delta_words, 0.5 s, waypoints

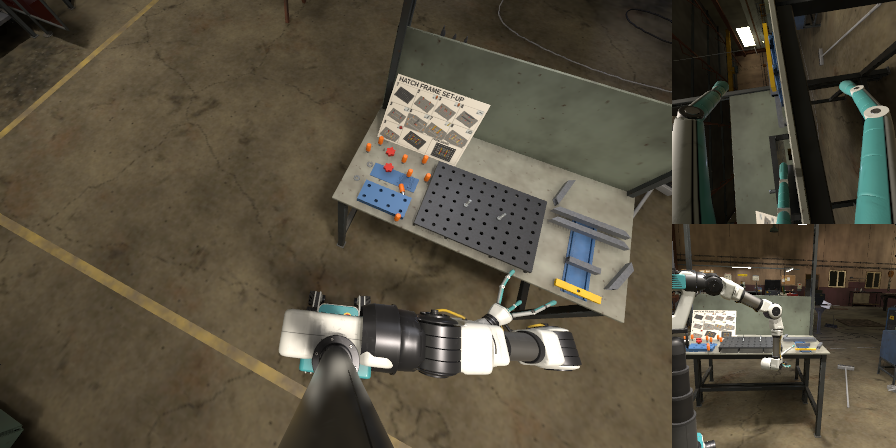R 786 1137 137, 84 5 54, -36 78 50, 175, tips 0 -96 200, 84 48 199, -84 48 200. Base. Camera 1961, -1 93 36, 100 1 0

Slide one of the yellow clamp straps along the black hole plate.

R right 7 up 2 away 13t500500500i499500500m500500500 B500500500
